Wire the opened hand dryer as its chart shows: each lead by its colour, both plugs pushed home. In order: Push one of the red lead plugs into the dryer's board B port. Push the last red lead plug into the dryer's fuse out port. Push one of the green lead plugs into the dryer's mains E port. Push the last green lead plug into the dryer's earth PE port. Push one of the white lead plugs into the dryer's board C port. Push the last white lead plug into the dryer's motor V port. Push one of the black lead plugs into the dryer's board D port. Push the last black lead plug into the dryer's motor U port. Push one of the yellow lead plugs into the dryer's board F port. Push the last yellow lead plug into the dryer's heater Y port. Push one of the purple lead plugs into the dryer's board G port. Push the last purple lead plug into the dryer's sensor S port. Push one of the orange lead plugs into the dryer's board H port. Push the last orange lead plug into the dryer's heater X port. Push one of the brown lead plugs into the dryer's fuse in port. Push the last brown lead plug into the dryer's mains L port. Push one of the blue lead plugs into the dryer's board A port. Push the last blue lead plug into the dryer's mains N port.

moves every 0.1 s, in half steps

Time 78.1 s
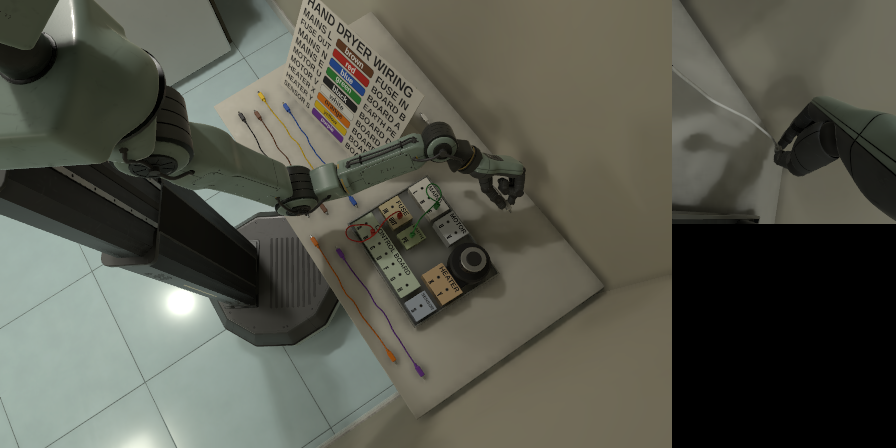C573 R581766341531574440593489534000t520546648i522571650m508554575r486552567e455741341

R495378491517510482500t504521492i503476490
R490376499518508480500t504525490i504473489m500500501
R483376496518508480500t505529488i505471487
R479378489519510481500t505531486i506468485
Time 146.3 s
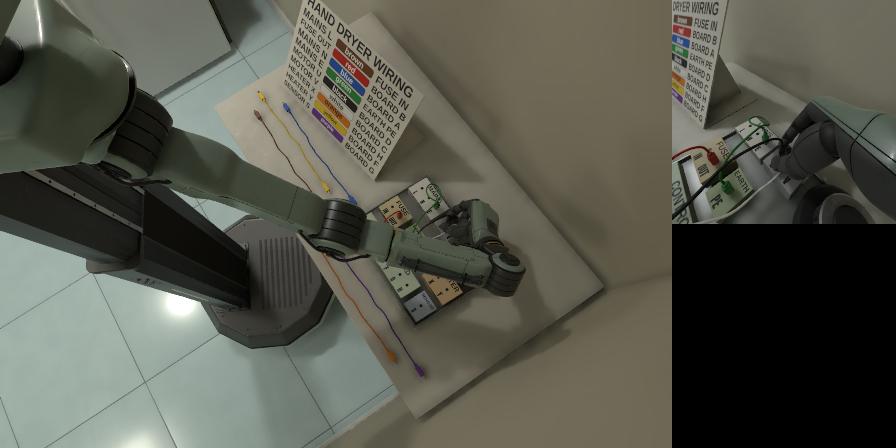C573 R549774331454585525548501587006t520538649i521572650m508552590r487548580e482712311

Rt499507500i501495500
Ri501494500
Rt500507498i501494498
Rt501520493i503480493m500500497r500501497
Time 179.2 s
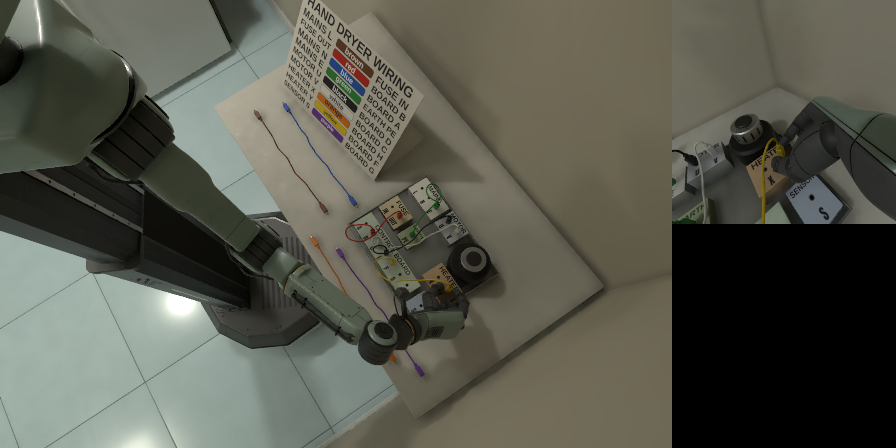C573 R543776287523570567593503464009t520536648i521577649m508551580r487550571e434743310

R495482489m500500504r500499506
R492468479497500499500i500498500m500500503r500499504
R495468473486498499500r500499503
R497478469473494498500m500500503
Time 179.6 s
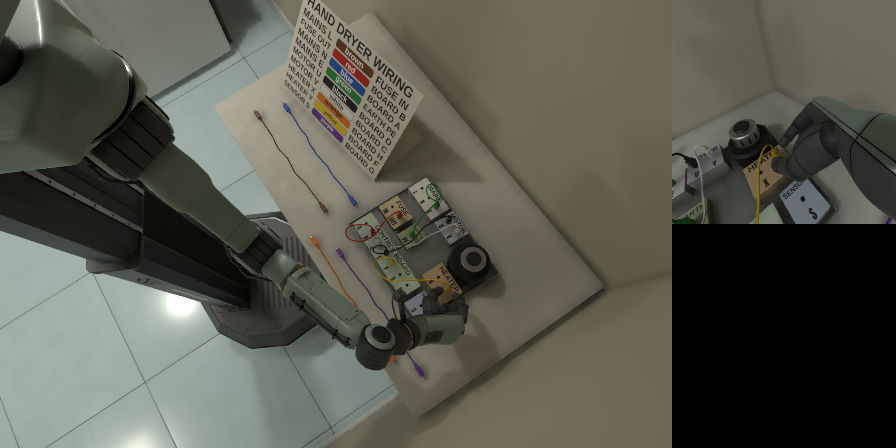C573 R542771283523573564593501464009t520536649i521576650m508551586r487549579e434742309

R497492464456492494500m500500503r500500501
R496504463445490494500
R491508463439486493500m500501502
R483508461438484494500
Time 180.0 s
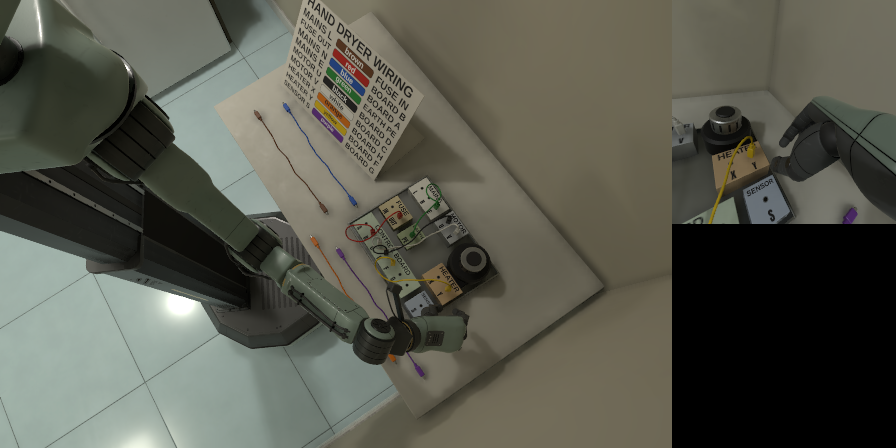C573 R541772273523591533596485475009t520536649i521576650m508551588r487548580e433743310

R473512463438484494500
R466516467438480491500
R462518472442476489500
R464516475443476488500
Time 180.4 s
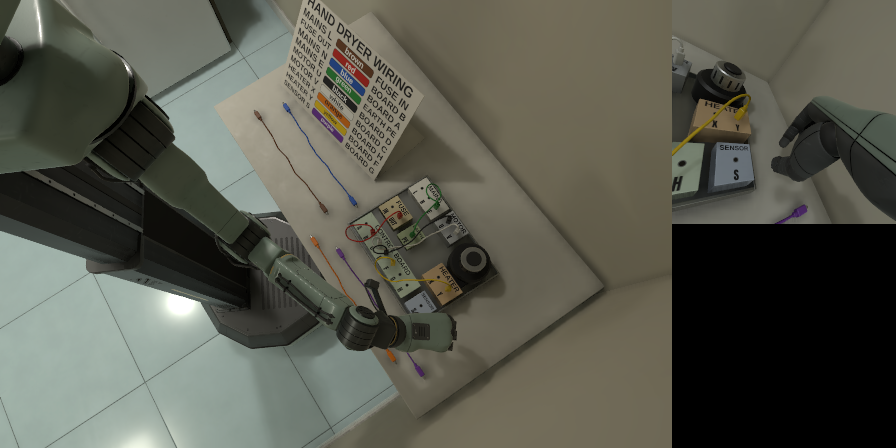C573 R534775264528596492596472500009t520536649i521576650m508552589r487548580e424746317

R472516473444478485500
R478518471445478487500
R479522470447482490500
R478524469448484492500
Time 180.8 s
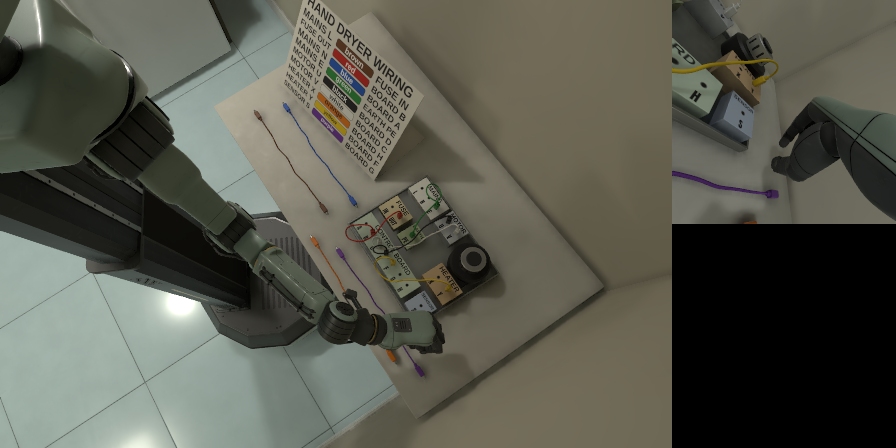C573 R529778257540582460591469528009t520536649i521576650m508552589r487548580e416748323

R477522470450484498500
R479514470449484505500
R482508471451486509500
R487498468457488510500
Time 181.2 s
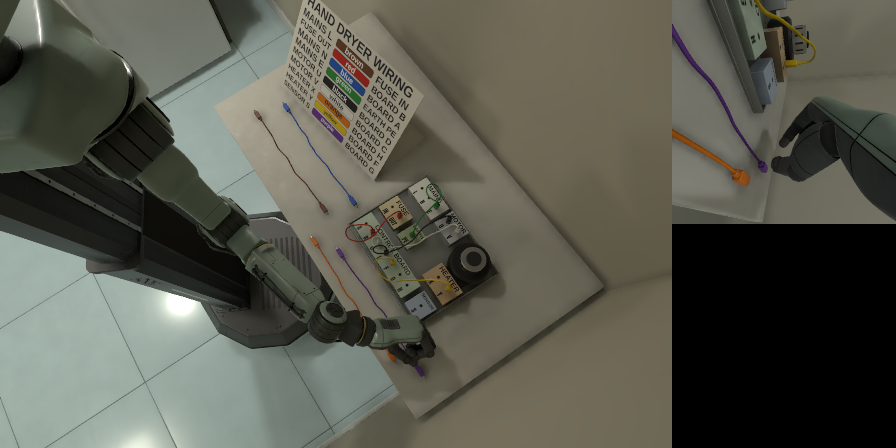C573 R525781250545566439587483546009t520536649i521576650m508552589r487548580e412748326

R494500471469490510500
R498508478478492506500
R499512487486496504500
hold
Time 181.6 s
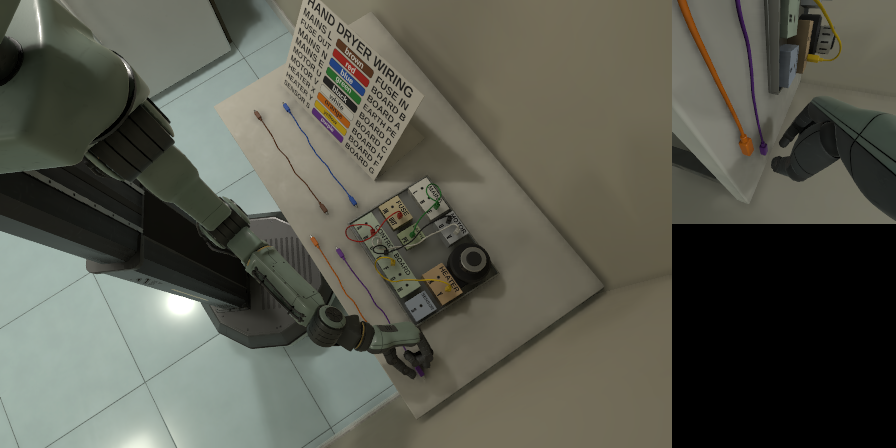C573 R524782244546553429584500554009t520536649i521576650m508552589r487548580e413748326

R500502500
hold
hold
R497516499500498500500
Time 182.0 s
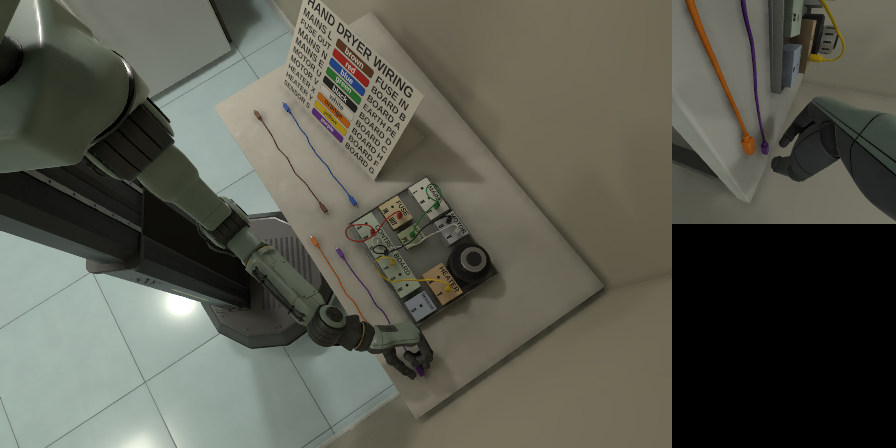C573 R524782244546553428584500554009t520536649i521576650m508552589r487548580e413748326

R497532499500496500500
R497534499
R498524501t500502500i500498500
R499514503t500505500i501495500
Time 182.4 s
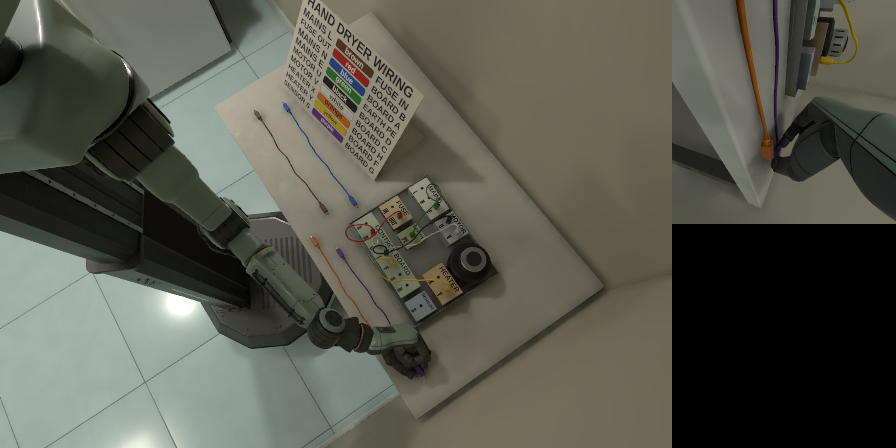C573 R523788244547553429583500555008t520536649i521576650m508552589r487548580e413748325

Rt500505500
Rt500505500i501494500
Rt500505500i501494500
Rt500505500i501493500
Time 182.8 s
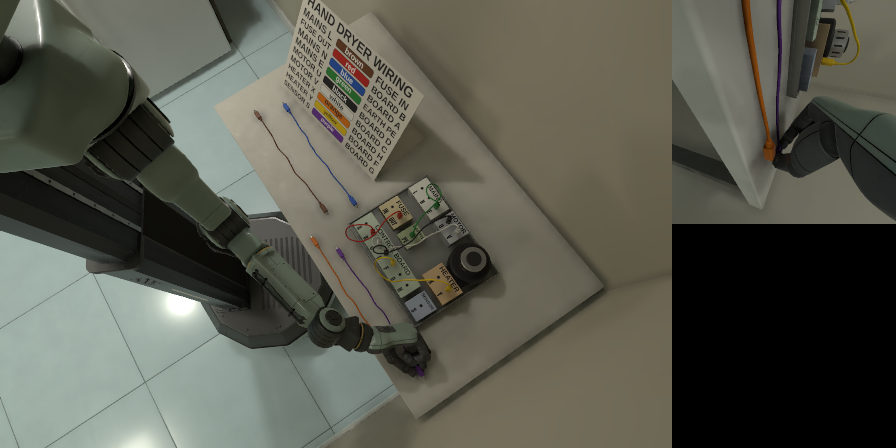C573 R523789244547553429583500555001t520542649i521572651m508552589r487548580e413748325

Rt500501500i501497499
Rt501512496i502485495m500500499r500500498
Rt503524490i505474488m500500496r500500496
Rt504533485i507466483
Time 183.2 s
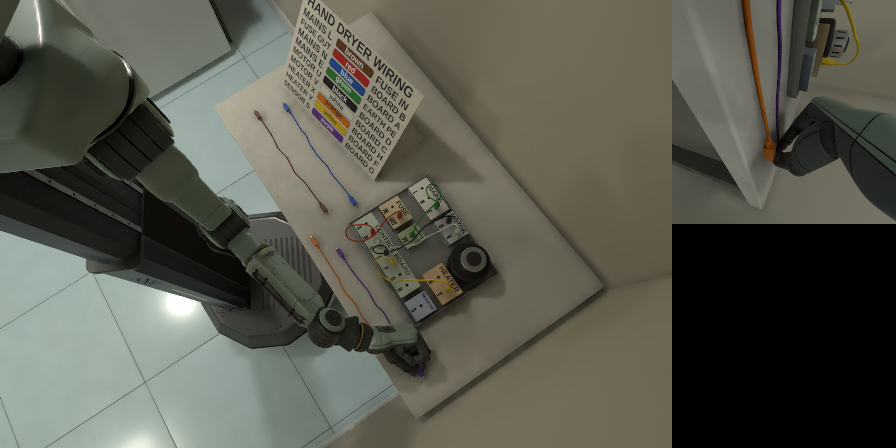C573 R523789244547553429583500555000t520544648i522570651m508552588r487549578e413748325

Rm500500496r500500496
Ri505465483m500500496r500500497
Ri507466484m500500496r500500497
Rt506531486m500500496r500501497
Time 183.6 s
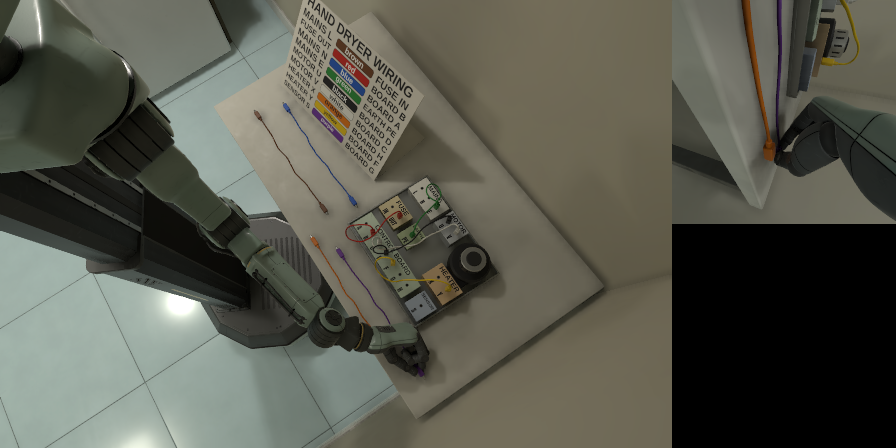C573 R523789244547553429583500555000t518545648i522569650m508552583r487549574e413748325

hold
Rm500500496r500501497
hold
R500500500m500500497r500501497
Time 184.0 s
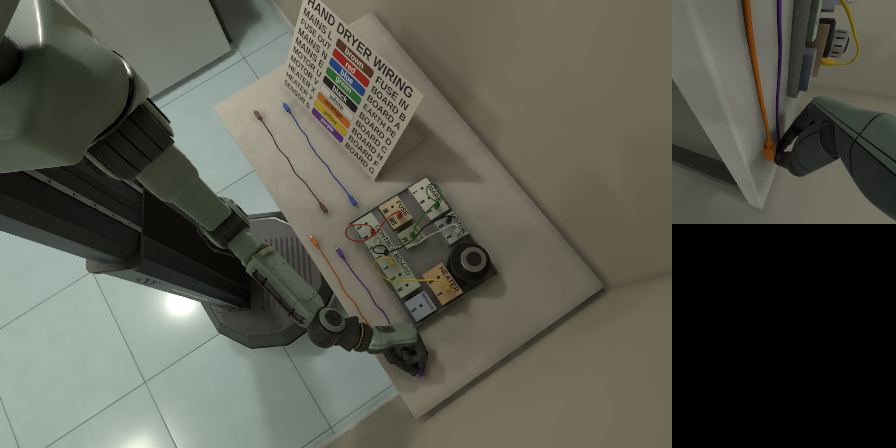C573 R523789244547553429583500555000t518545648i521569651m508552578r487550570e413748325

R500482500m500501498
R499462506502502499500t506528488i506468485r500501498
R493446523507508493500t505521492i505475490m500501498r500501498
R485436544513512487500t504514496i503482494m500501498
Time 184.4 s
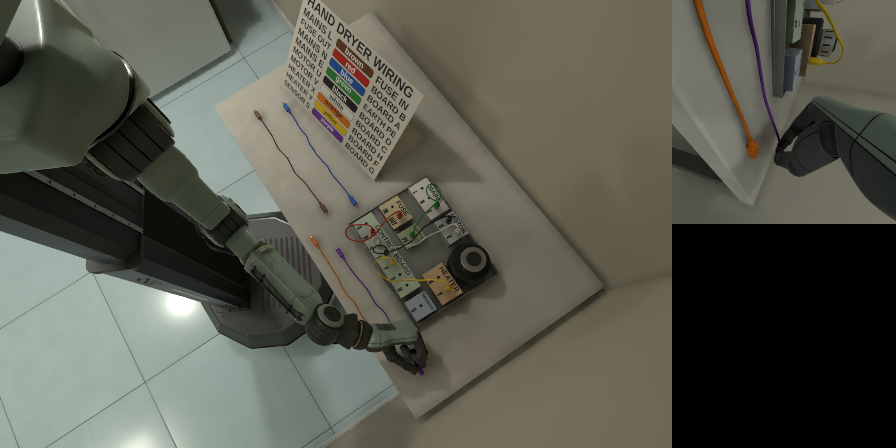C573 R523782246546554429585497553000t519545648i523569651m508553576r487551568e411748327

R480416555518514484500t504515495i502481493r500501499
R477398554526514484500t504519493i501478491
R473390545532510487500t505524491i504476490
R471390537536508490500t505527489i505473488m500500501
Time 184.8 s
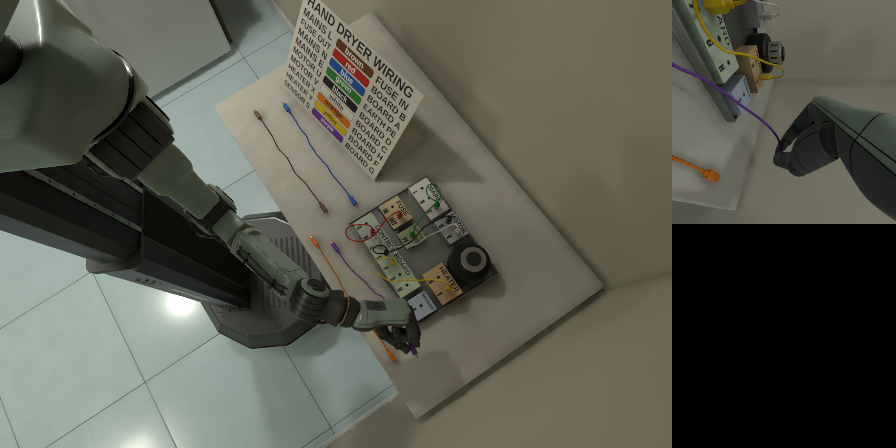C573 R517761258546562436588478542000t519544649i522569651m508554575r487552567e404748334

R472392538539506490500t505530487i505470486
R474390542541502491500t506532485i501466482
R470390532543496490500t508532486i504466483
R463392516544492492500t509532486i505467484
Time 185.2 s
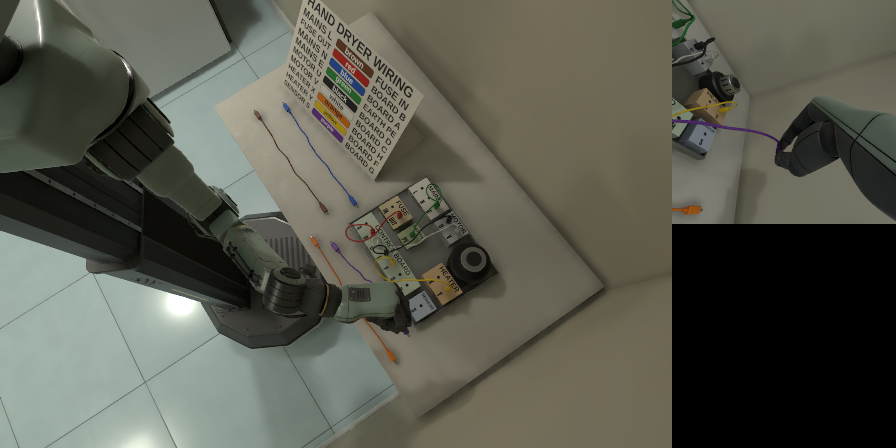C573 R511737267550575456586460531000t517545648i522568650m508554576r487552567e406749332

R455400492537490496500i506467484
R450410472529490501500
R446426465521492504500
R447438467517494504500
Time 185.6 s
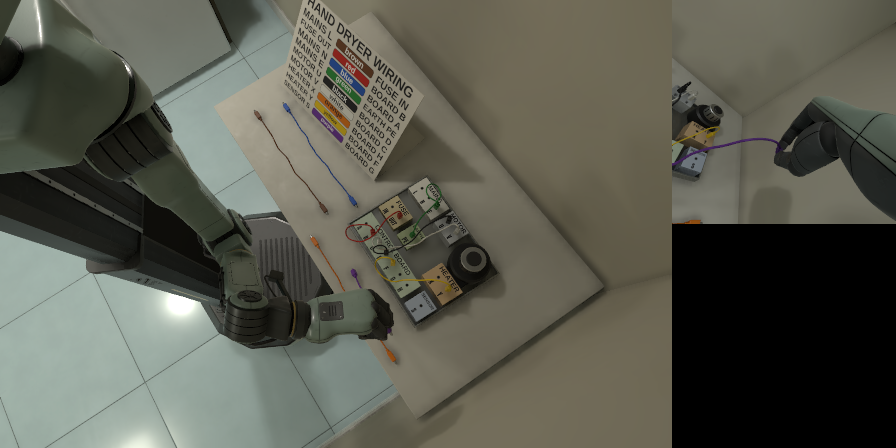C573 R500718264554581477584452527000t518545648i522568650m508554576r487552567e416747316

R446444470516498507500
R443446469517502508500t509533485
R439448462526512508500
R434456458536520506500
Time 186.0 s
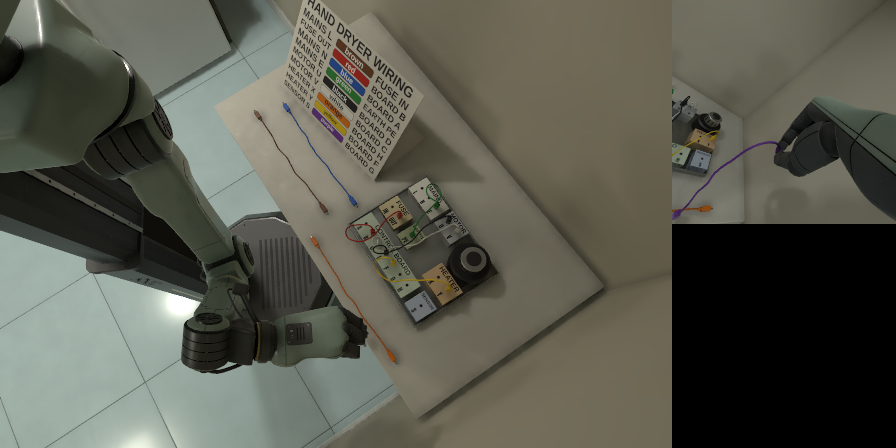C573 R487706258550586488586452517000t519544648i522568650m508554576r487552567e418743299

R431488465541520505500
R430524475544518506500
R436554488537510507500
R446572496530502507500
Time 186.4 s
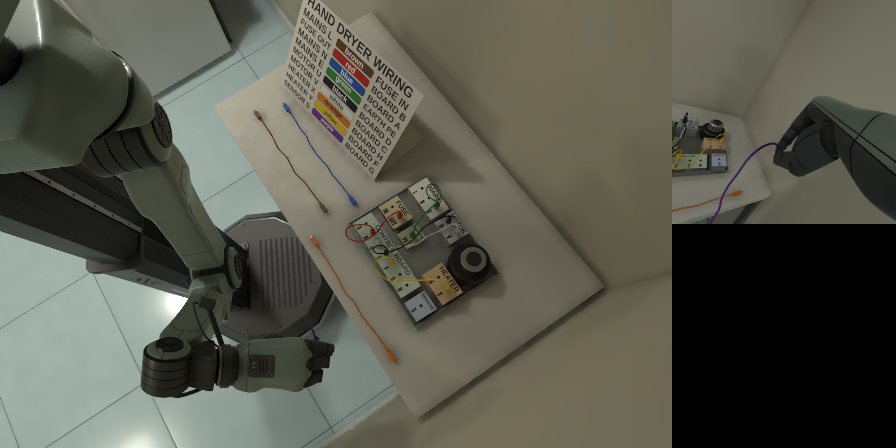C573 R472710253546588509589454491000t520544648i522568650m508554576r487552567e412743297

R460584499526500508500
R475588501523500511500
R499586506520502518500
R524582509519504523500
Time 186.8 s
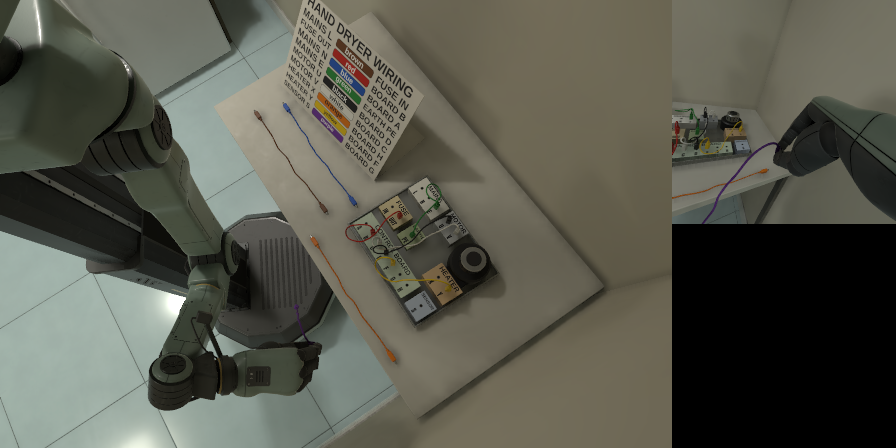C573 R467729254539588525592464483000t520544648i522568650m508554576r487552567e410745306

R553580517518506526500
R573576528517506527500
R589562546514506522500
R599546566512508516500
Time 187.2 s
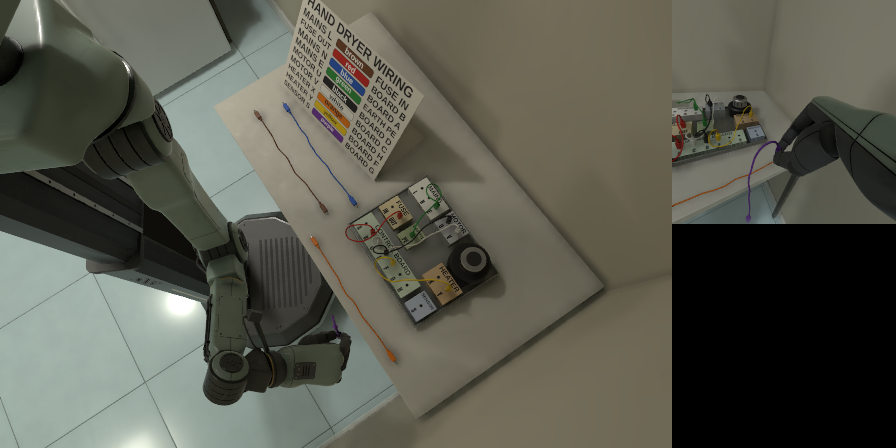C573 R479744259525590536596483477000t520544648i522568650m508554576r487552567e414746311

R599534585511508510500
R596528598509508504500
R589534603512508500500
R582544602512508500500
